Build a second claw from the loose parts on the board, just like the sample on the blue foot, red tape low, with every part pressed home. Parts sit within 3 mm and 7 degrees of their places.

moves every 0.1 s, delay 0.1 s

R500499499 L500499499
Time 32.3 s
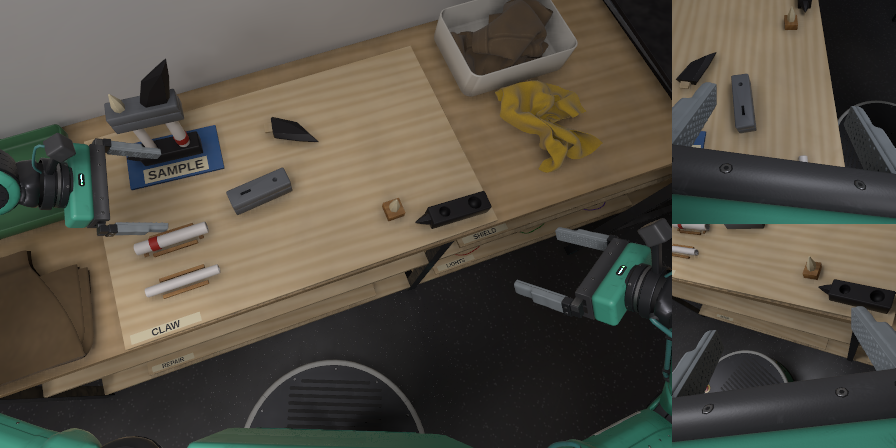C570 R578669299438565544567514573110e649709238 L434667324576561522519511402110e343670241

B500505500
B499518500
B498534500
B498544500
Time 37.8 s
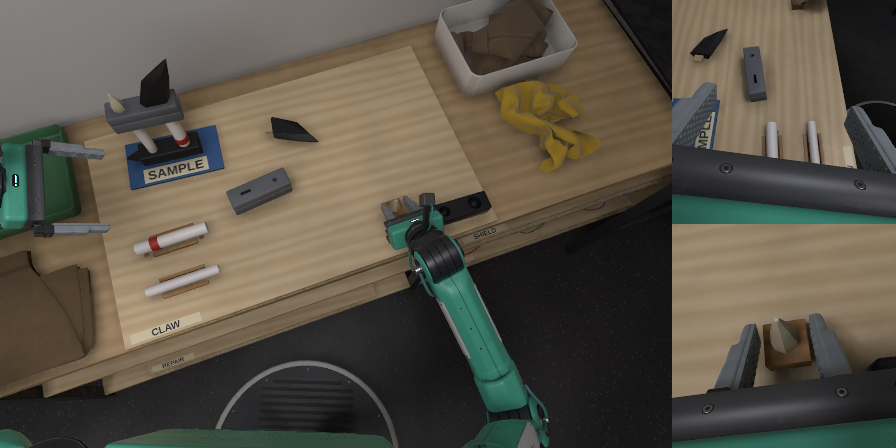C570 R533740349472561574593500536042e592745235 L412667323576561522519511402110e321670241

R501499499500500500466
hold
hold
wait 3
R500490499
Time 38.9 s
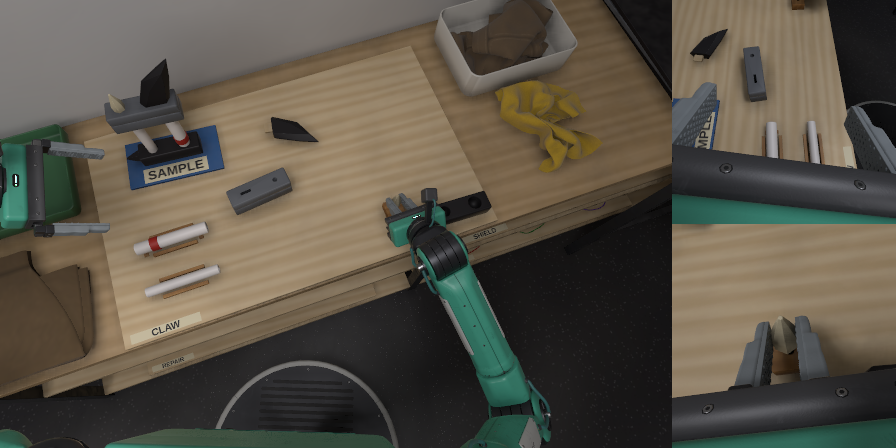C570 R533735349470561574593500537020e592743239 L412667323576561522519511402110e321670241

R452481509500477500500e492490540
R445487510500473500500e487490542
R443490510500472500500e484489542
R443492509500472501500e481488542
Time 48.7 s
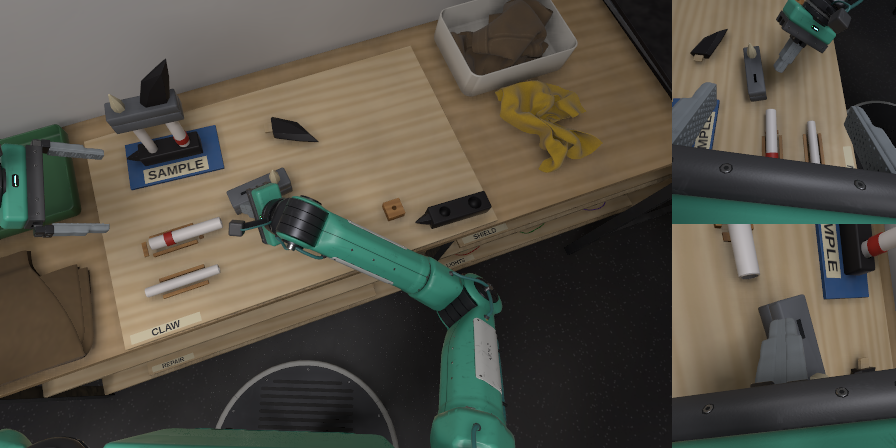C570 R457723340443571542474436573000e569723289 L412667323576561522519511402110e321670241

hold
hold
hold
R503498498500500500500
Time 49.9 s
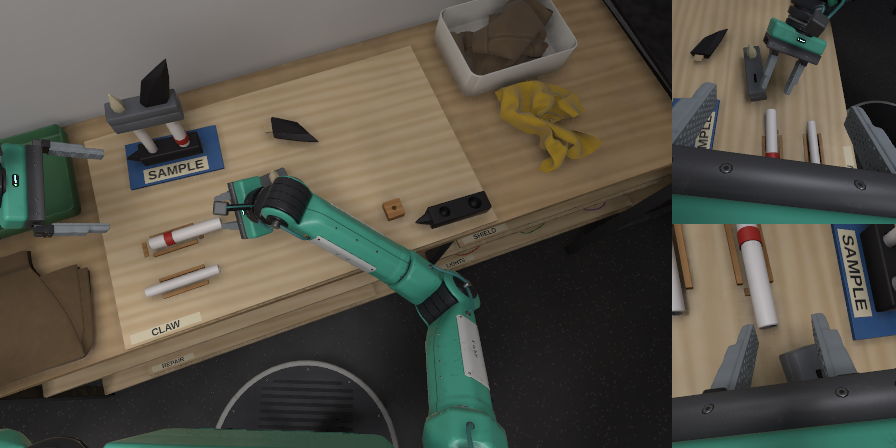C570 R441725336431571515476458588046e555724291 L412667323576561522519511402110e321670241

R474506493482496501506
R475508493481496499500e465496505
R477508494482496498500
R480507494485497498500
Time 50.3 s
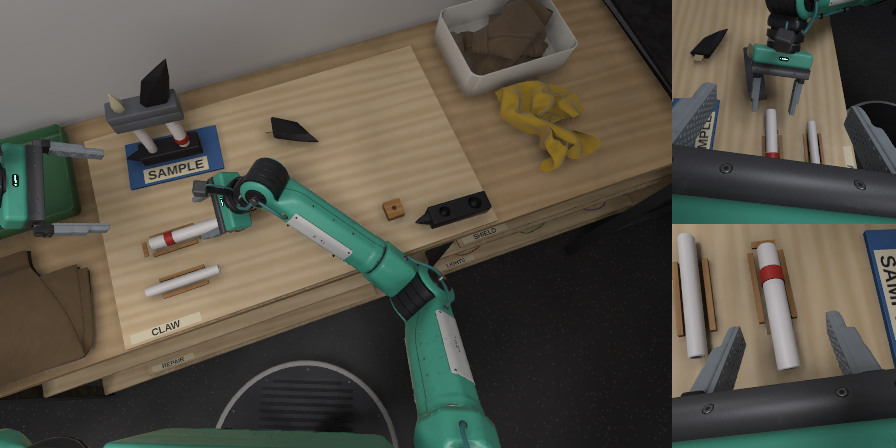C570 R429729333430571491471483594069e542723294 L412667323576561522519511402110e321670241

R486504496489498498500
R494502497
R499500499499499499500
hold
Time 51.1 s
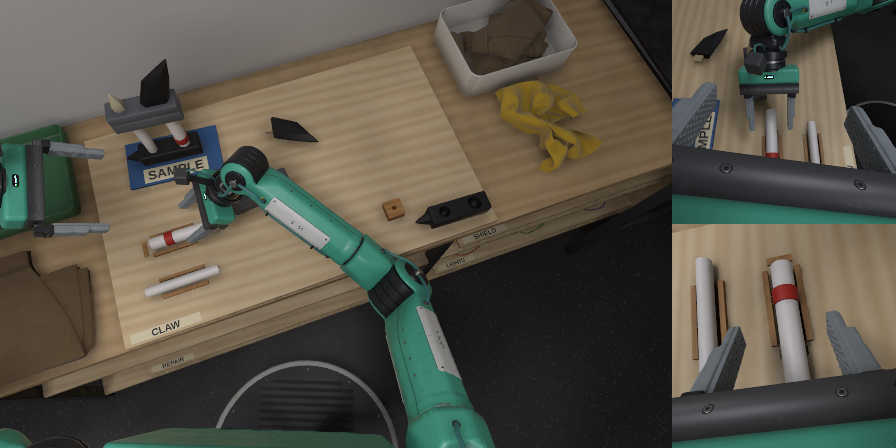C570 R422732332434571476467500594061e533720295 L412667323576561522519511402110e321670241

R492520497501500500497
R490518496
R489515496
R489513495
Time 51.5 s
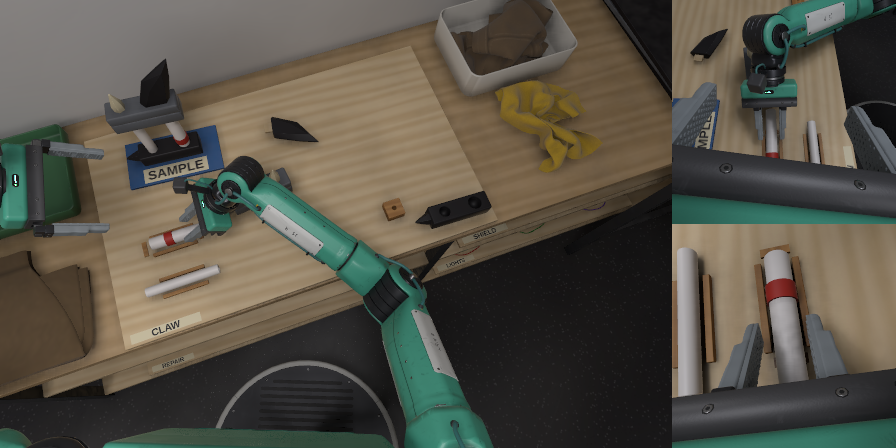C570 R419741331434571477466500594037e530722293 L412667323576561522519511402110e321670241

R490510495500500501500
R495506497
hold
R500500499500500500462
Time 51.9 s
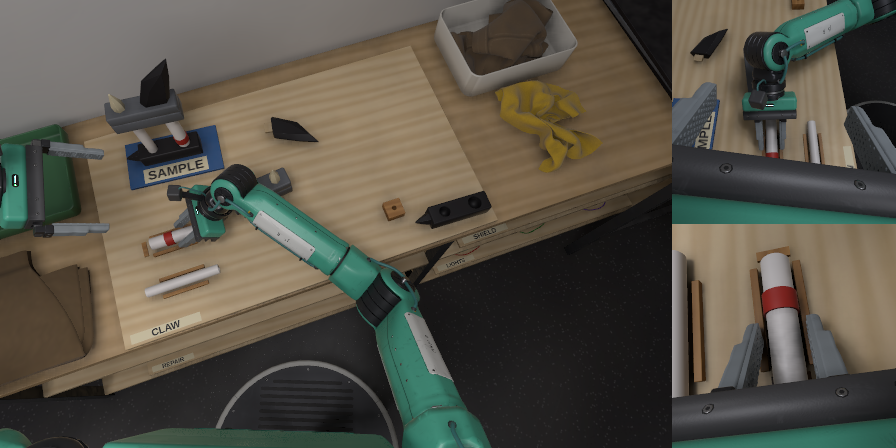C570 R415745330433570476466500594037e527723291 L412667323576561522519511402110e321670241

hold
hold
hold
hold
hold
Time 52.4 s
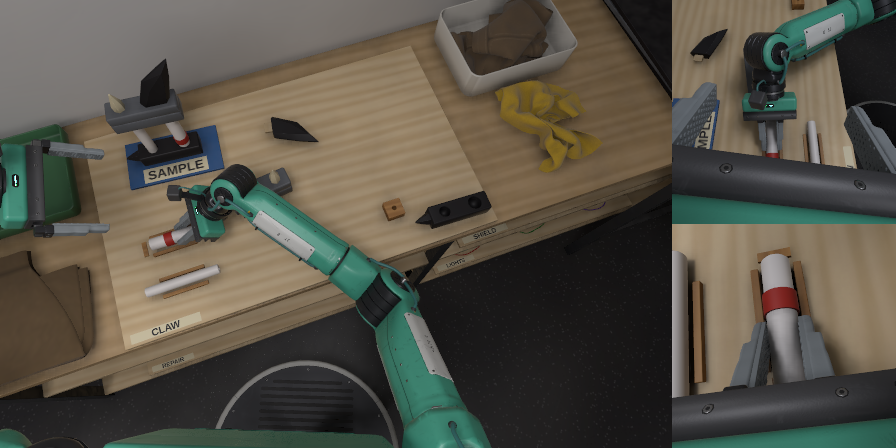C570 R415745329433570476466500594025e527723291 L412667323576561522519511402110e321670241

R501490500
R502480500501500500500e498495504
R509471501505501501500e507496504
R519471502509502502500e520500503
R535475507516504503500e537504500
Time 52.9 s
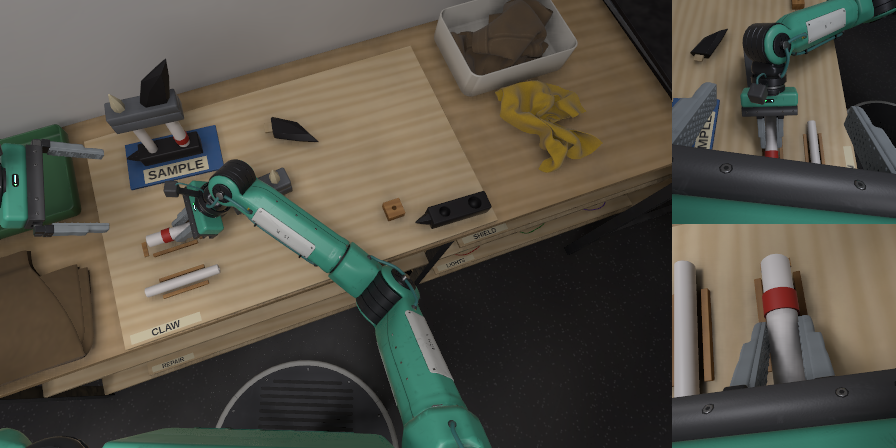C570 R416739330433571478467497594025e528722293 L412667323576561522519511402110e321670241

R546480510521505503500e549508496
R552484511524506500500e553506494
R554485512525506498500e552502494
R554486512525506495500e549498494
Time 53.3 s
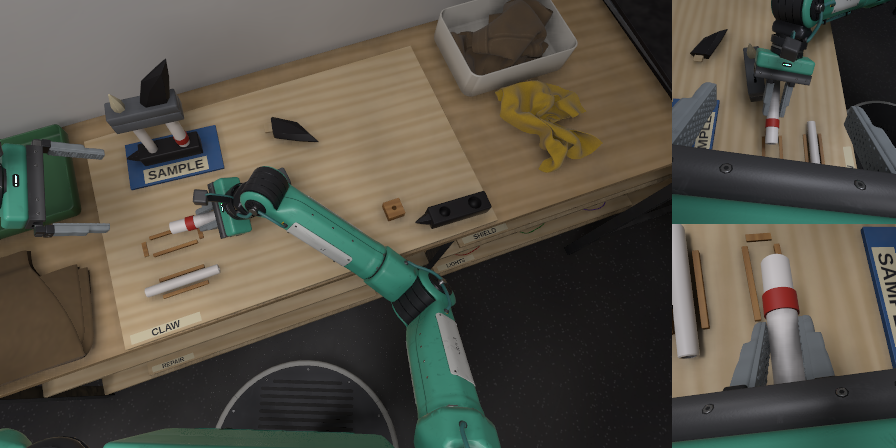C570 R433730334430571504474470592025e548725292 L412667323576561522519511402110e321670241

R555487511524506492500e546494494
R555488511523506488500e542490495
R556489511521506486500e539487496
R557490511519506484500
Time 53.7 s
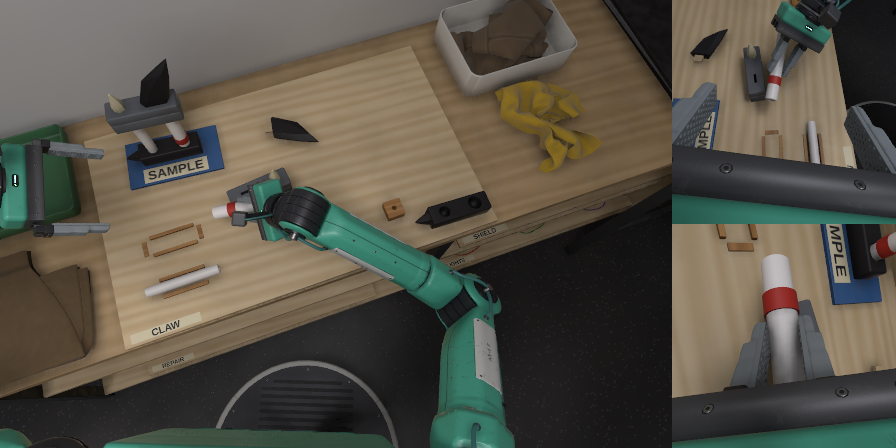C570 R456725340439571535476441577025e568723289 L412667323576561522519511402110e321670241

R558491510517506482500
R559492510515506480500
R559492510513507478500
R560493509510507476500
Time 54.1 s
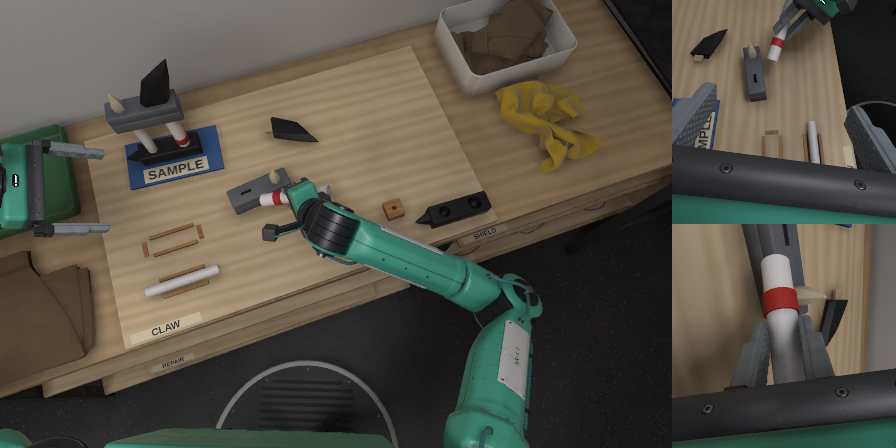C570 R477721344458571556468431564025e584715288 L412667323576561522519511402110e321670241

R560494508507506475500
R560496507504506475500e521478499
R561497507501507475500e519479499
R561498506498507474500e520470502
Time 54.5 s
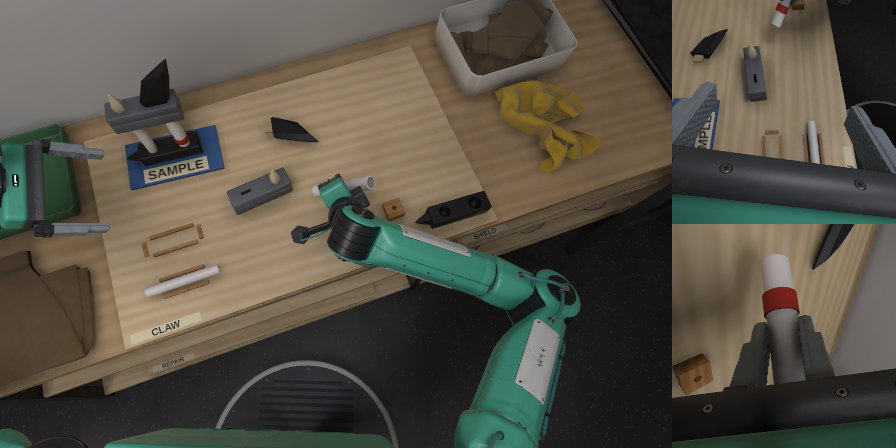C570 R505719349492572569447438558025e595705288 L412667323576561522519511402110e321670241

R560498506495506474500e523454506
R560499505492506476500e522444507
R560500504490506477500e519444505
R559501503487506478500e515448503
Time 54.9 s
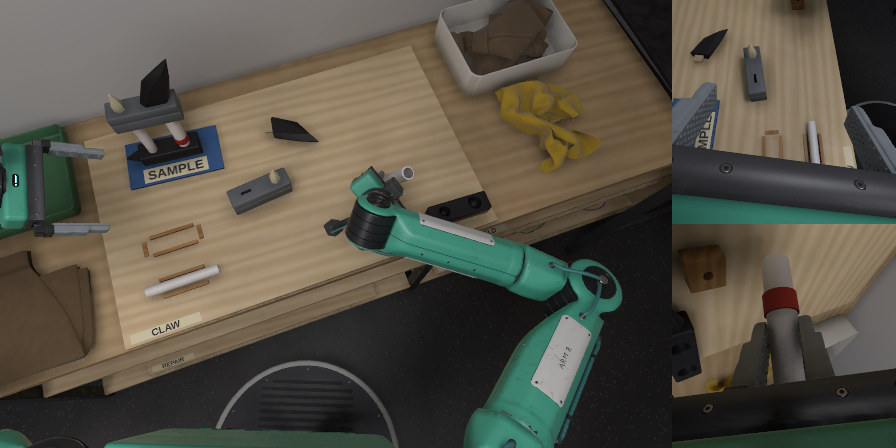C570 R530718353524572565434463565025e605688289 L412667323576561522519511402110e321670240

R556501502486506481500e510457501
R544500501488505486500e505474500
R530500500491504491500e501484501
R515500500495502495500
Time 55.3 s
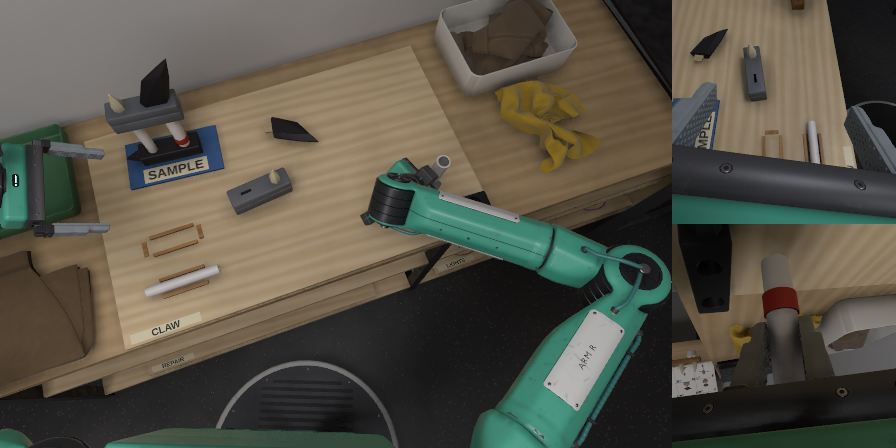C570 R553719354549572550433494574025e610671289 L412667323576561522519511402110e321670241

hold
R501500499
hold
R502499498
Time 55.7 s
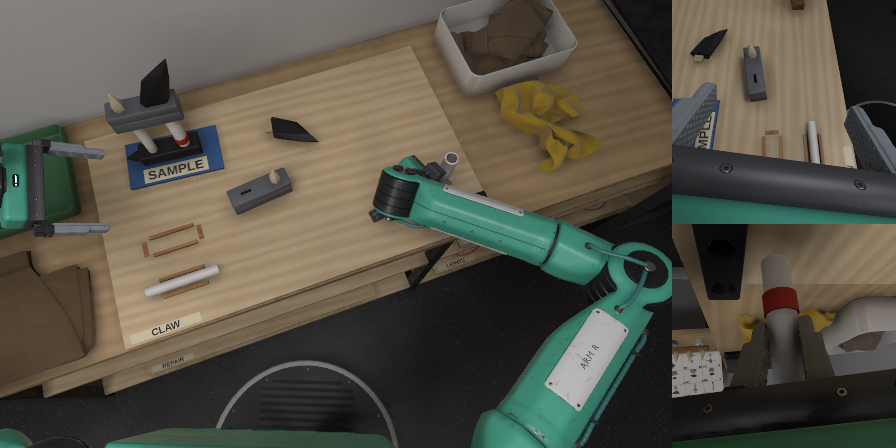C570 R556719355553572545435500576025e610668289 L412667323576561522519511402110e321670241

R509499497
R517499495
R526500494
R531500493
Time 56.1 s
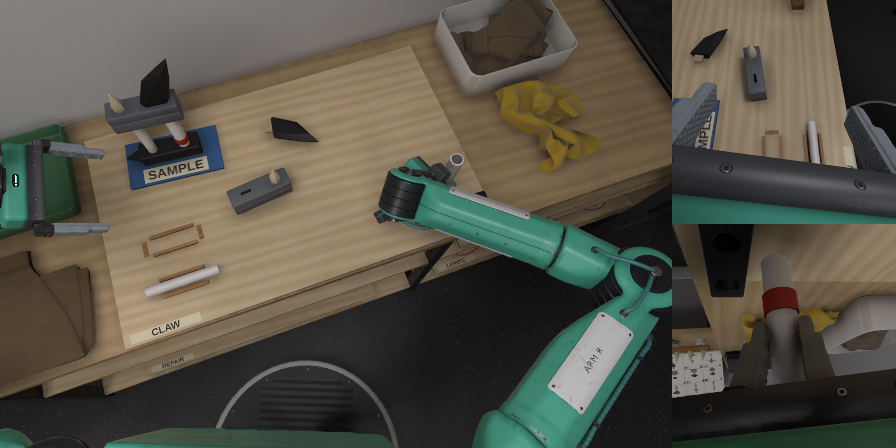C570 R559719354553572546435500576025e613668287 L412667323576561522519511402110e321670241

R533500492
R531500492
R526502493
R519504495
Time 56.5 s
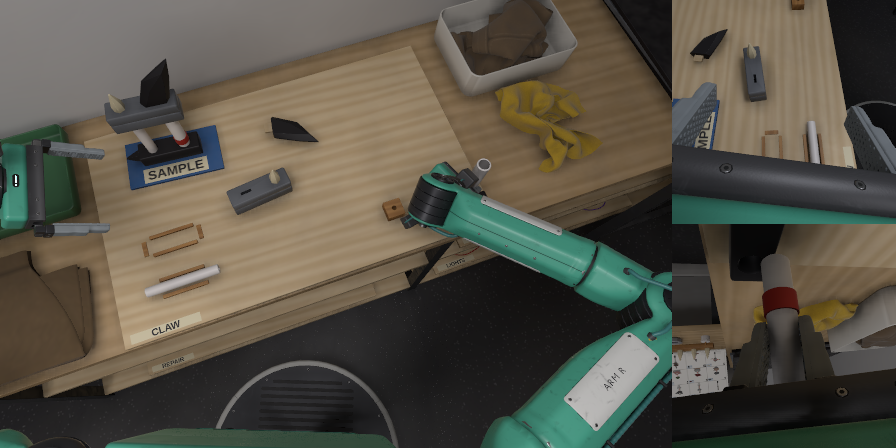C570 R573719352553572546435500576025e622667277 L412667323576561522519511402110e321670241

R513506496
R509507497
R505504498
hold
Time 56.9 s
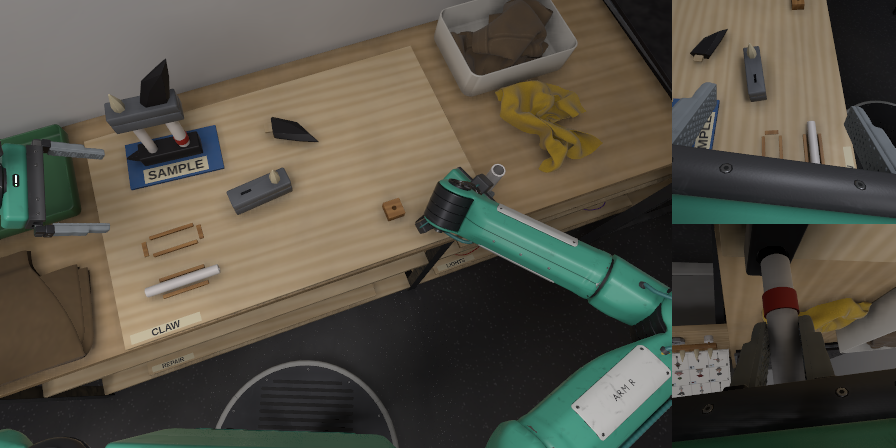C570 R579722350553572546435500576025e625667272 L412667323576561522519511402110e321670241

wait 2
R500499499
hold
R500501499500500501500
R500503499
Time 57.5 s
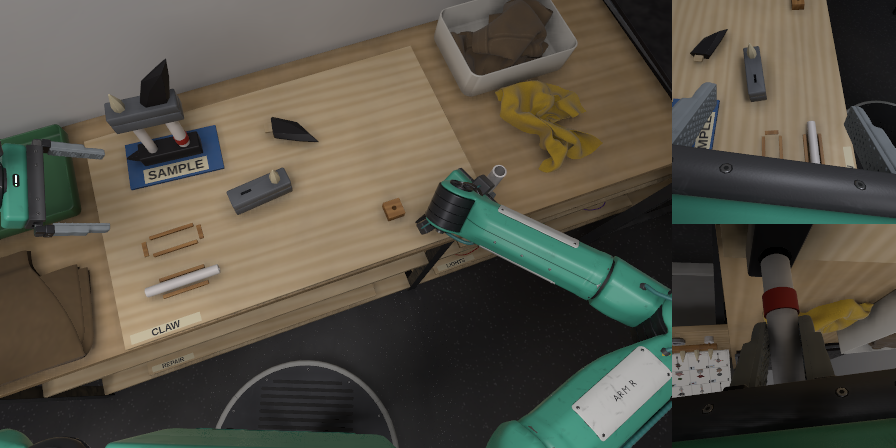C570 R580723350553572546435500576025e625668272 L412667323576561522519511402110e321670241

R500505499
R500505499
R500504499
R500504499
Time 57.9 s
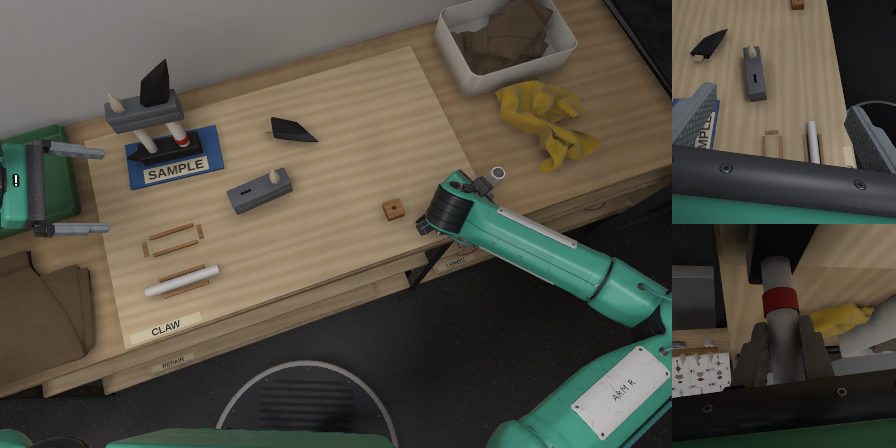C570 R580725350552572545435500576025e625668272 L412667323576561522519511402110e321670241

R500504499
R500505499
R500505499
R500505499
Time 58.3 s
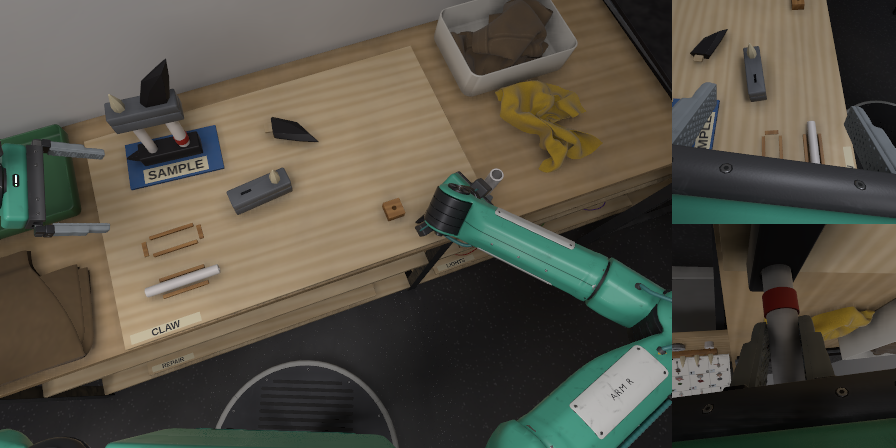C570 R579727350552572545435500576025e625669272 L412667323576561522519511402110e321670241

R500504499
R501504499
R501504499
R501504499
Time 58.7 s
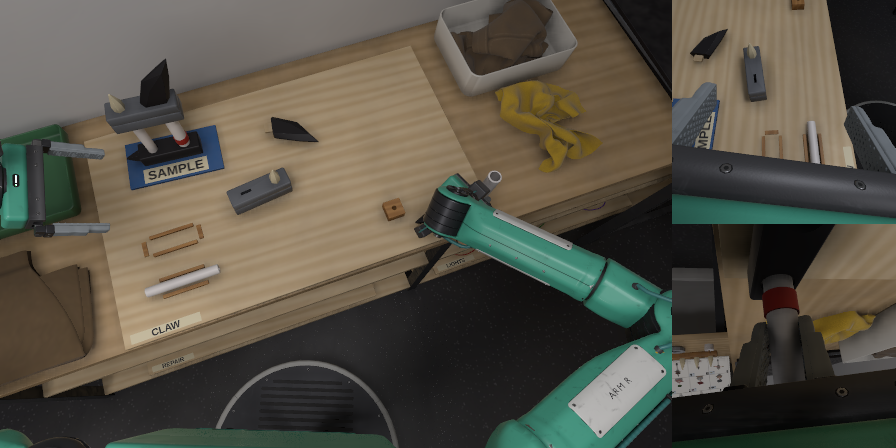C570 R579729350552572545435500576025e625670272 L412667323576561522519511402110e321670241

R500503499
hold
hold
R501502499500500500523
R501501499
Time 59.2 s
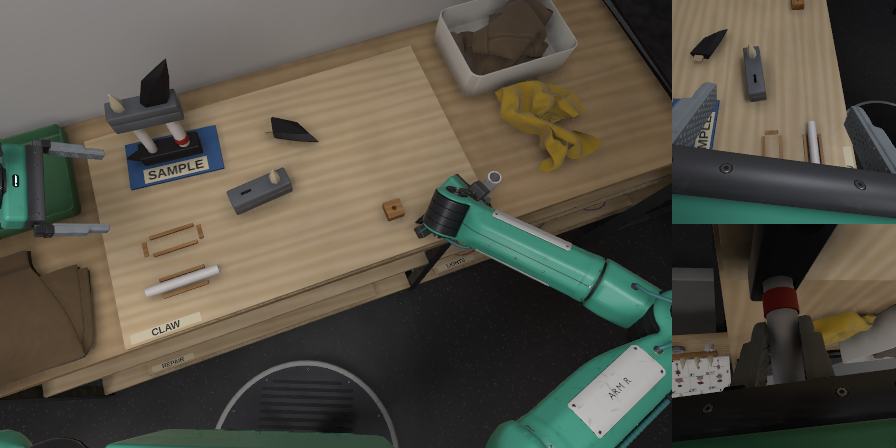C570 R579729350552572545435500576025e625670272 L412667323576561522519511402110e321670241

hold
R500497499
hold
hold
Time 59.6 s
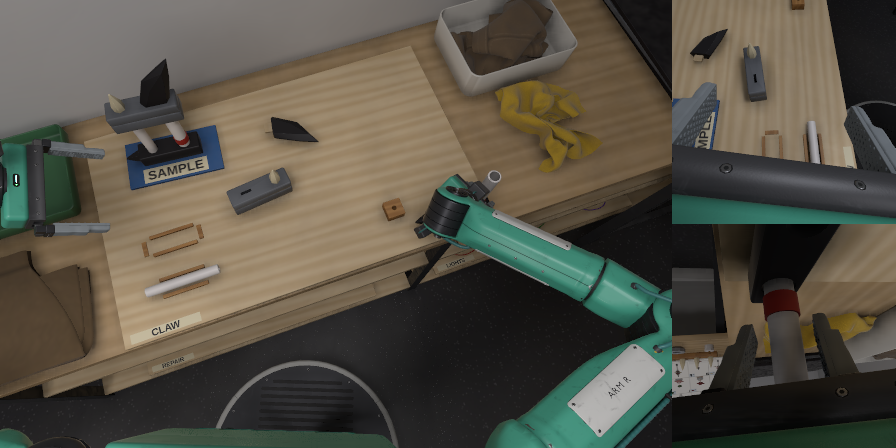C570 R580730350552572545435500576048e625670272 L412667323576561522519511402110e321670241

hold
R494494493
R487488487
R481484484
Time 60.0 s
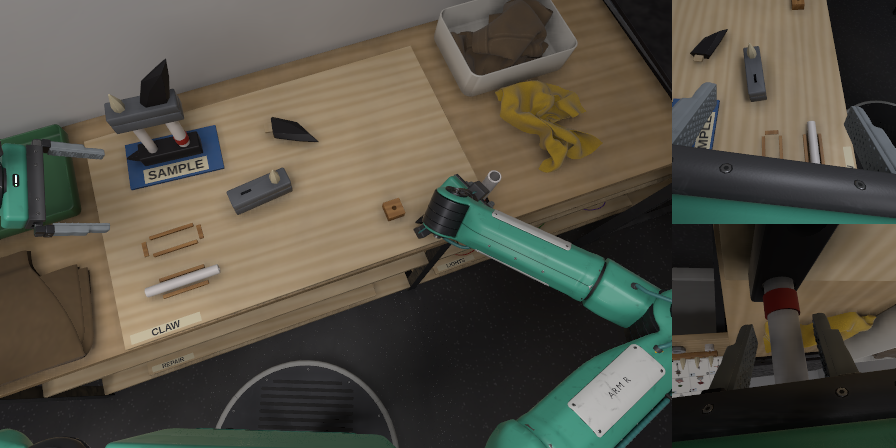C570 R579729349552572545435500576048e625670272 L412667323576561522519511402110e321670241

R479483483501500501504
R471483483504499503500
R463484484507498507500
R452488486510496512500
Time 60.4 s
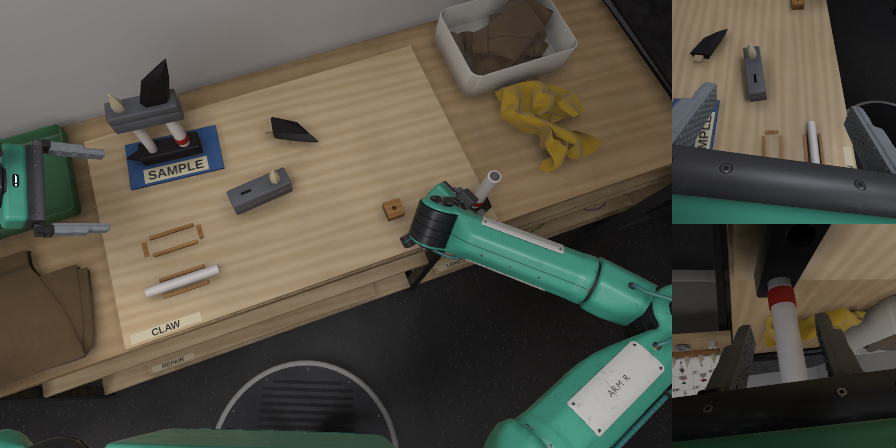C570 R571723343551572546434498575052e623669275 L412667323576561522519511402110e321670241

R446491488513495516500e490505512
R442494490513495520500
R440495491511494522504
R439497490508494524500
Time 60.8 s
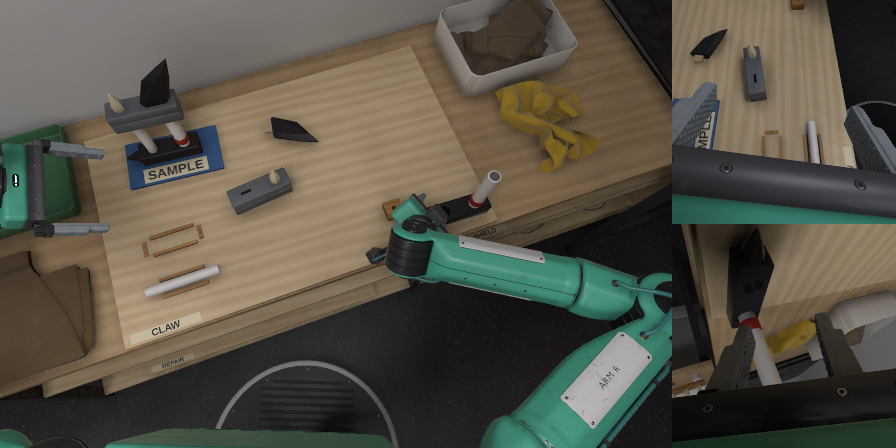C570 R547718337531572562433470568052e619671279 L412667323576561522519511402110e321670241

R439498489506493525503
R439499488503493526500
R440500488500493525500
R439501487496494525500
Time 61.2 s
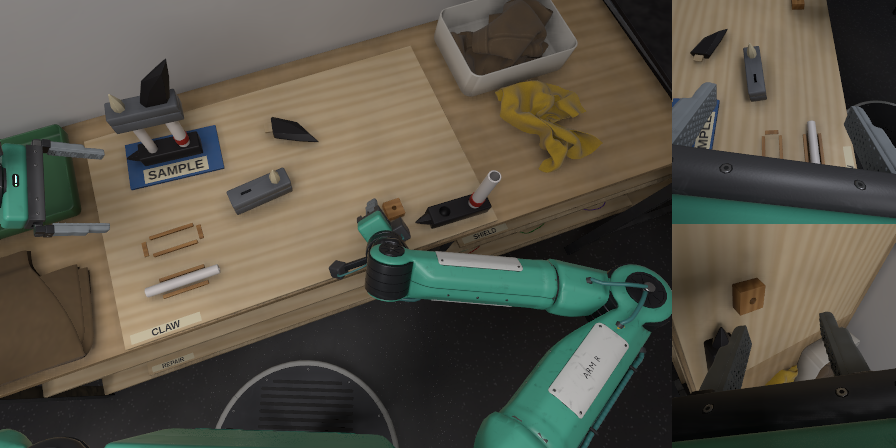C570 R521717333499572570444442559059e614679284 L412667323576561522519511402110e321670241

R439503487494493525504e482520511
R439504487491493524500e481521511
R440504486489493523503e477522511
R440504485486494522500e474523512
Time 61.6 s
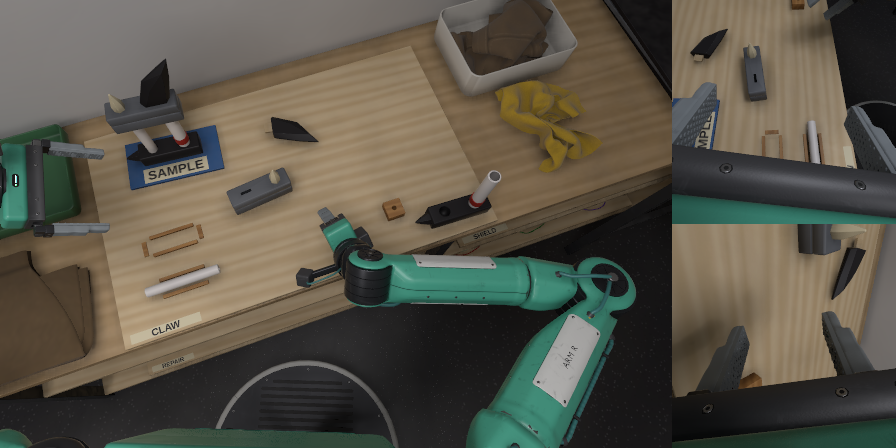C570 R495719327468572562461431561063e605688289 L412667323576561522519511402110e321670241

R441505484483493520500
R441507484481493517500
R442508484479493515504
R443509483478493513500
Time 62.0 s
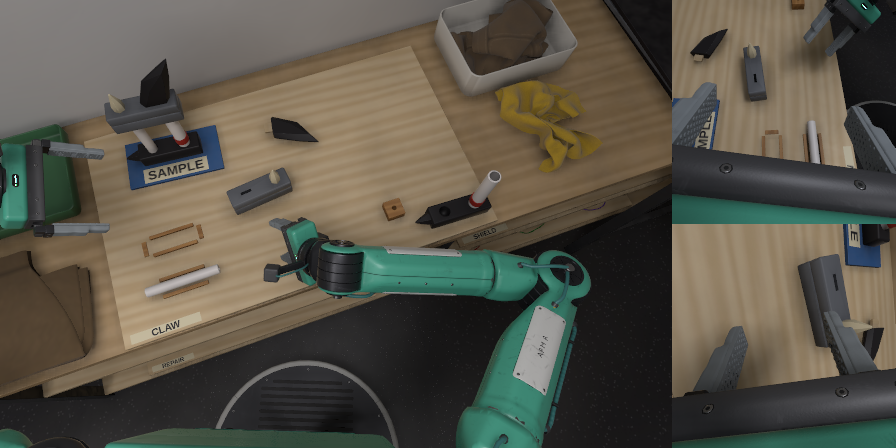C570 R473720321446572543473436572066e592697294 L412667323576561522519511402110e321670241

R444509483477493510500
R445510483476494507500
R445511483475494504500
R447512482475493501500
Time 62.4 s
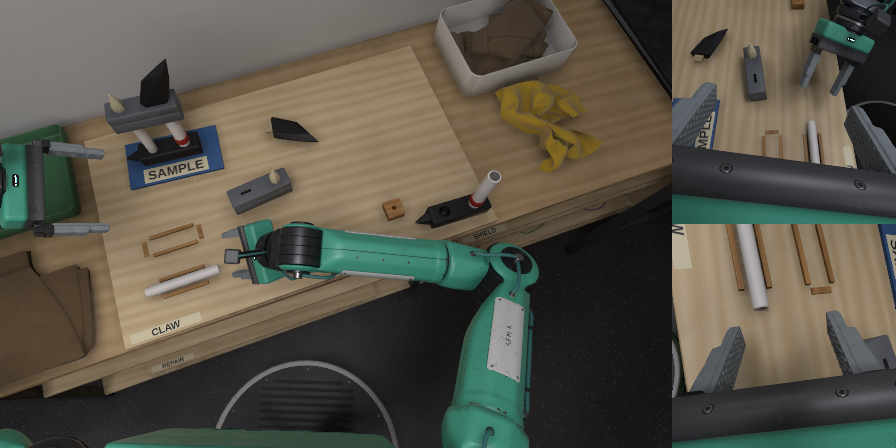C570 R449724314432572514474459587070e574704300 L412667323576561522519511402110e321670241

R450511483476494499500
R461509486481495498500
R474506490487496498500
R488503495493498498500
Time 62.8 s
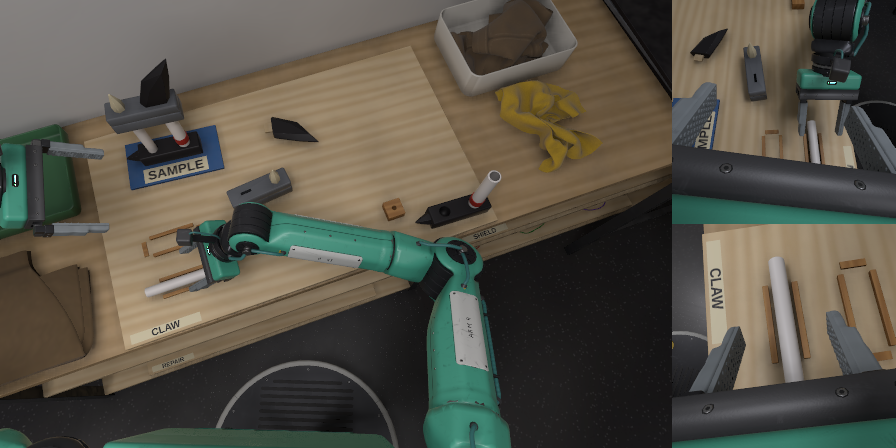C570 R427730307432571482467491594070e553708303 L412667323576561522519511402110e321670241

R497500498
hold
hold
R498507499501501500480
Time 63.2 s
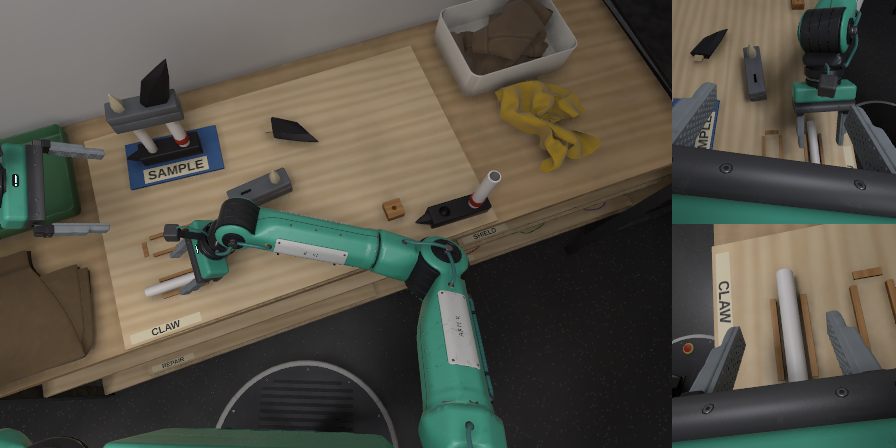C570 R422731305434571474464501593070e548708303 L412667323576561522519511402110e321670241

R495515499501501500465
R492520498
R491520497501501501496
R489519496
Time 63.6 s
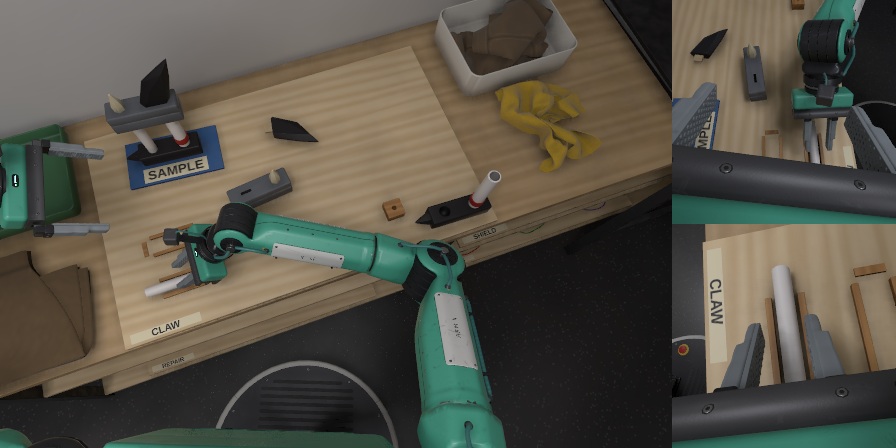C570 R420737305434571475465500594035e547711302 L412667323576561522519511402110e321670241

R488515495
R488512495500500500500
R490510496
R495506497
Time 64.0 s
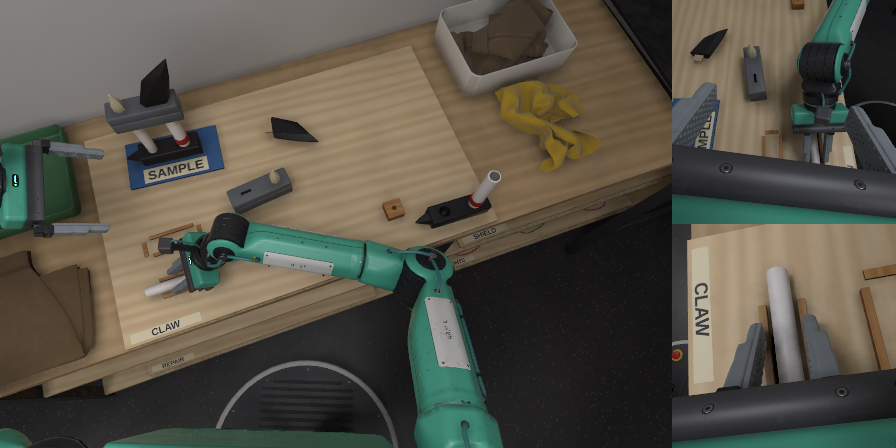C570 R415744303433571476466499594032e542714300 L412667323576561522519511402110e321670241

R499502498
hold
R501501498500500500468
hold
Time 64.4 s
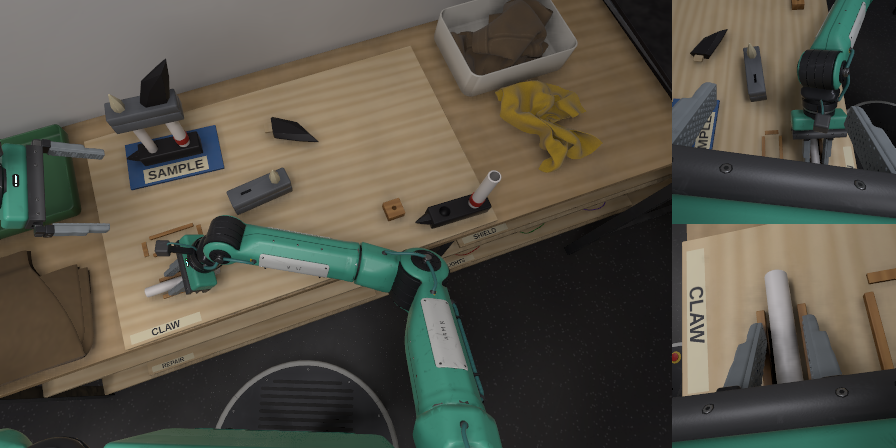C570 R413745303433571476466499594032e541715300 L412667323576561522519511402110e321670241

hold
hold
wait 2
R500490500
R502479500501500500500
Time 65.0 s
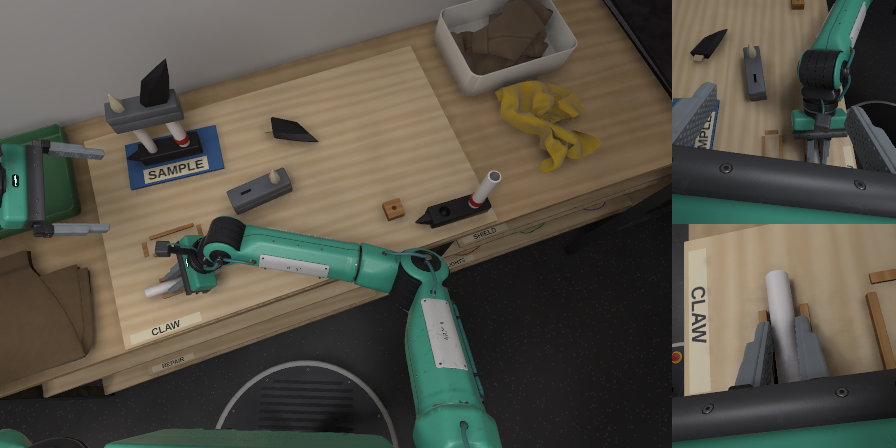C570 R413745302433570476465500594019e541715300 L412667323576561522519511402110e321670241

R511471503506500501500
R523471507511501503500
R538475511518501504500
R549480515524502503500
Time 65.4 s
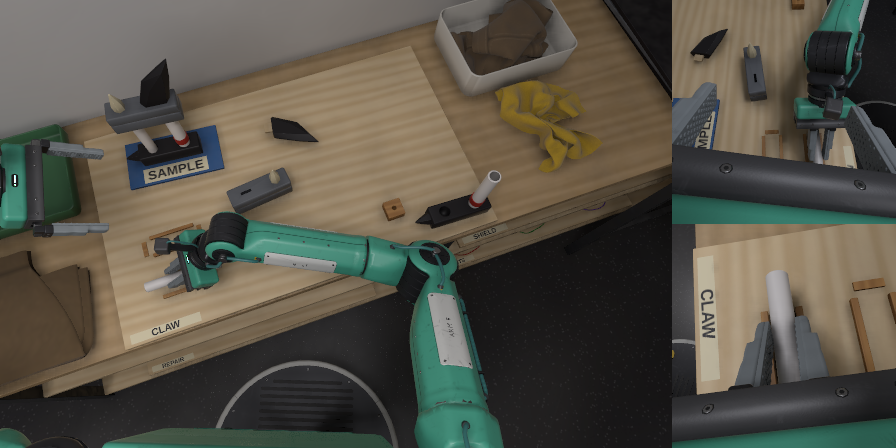C570 R417736304432571482466491594019e546710302 L412667323576561522519511402110e321670241

R554484517527502501500
R555486518527502498500
R556487518527501494500
R556488517526502492500
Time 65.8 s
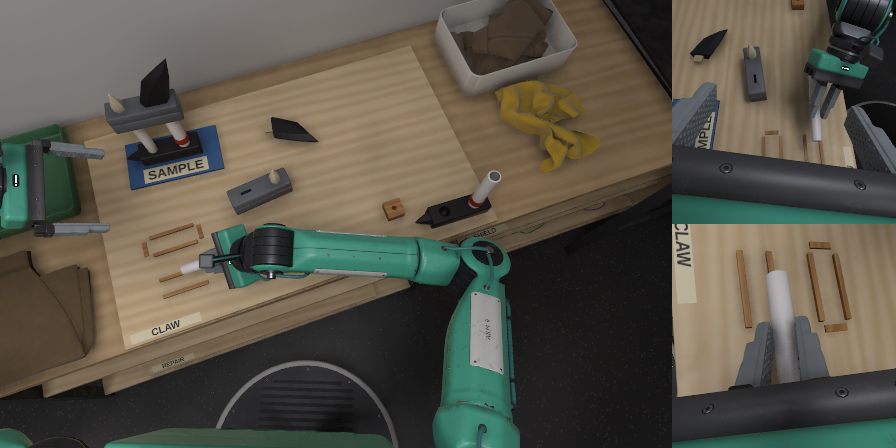C570 R439728312430571511469457585019e569704302 L412667323576561522519511402110e321670241

R558489518525502489500
R559491518524502486500
R559492518522502483500e536473491
R559493517520502481500e533472491
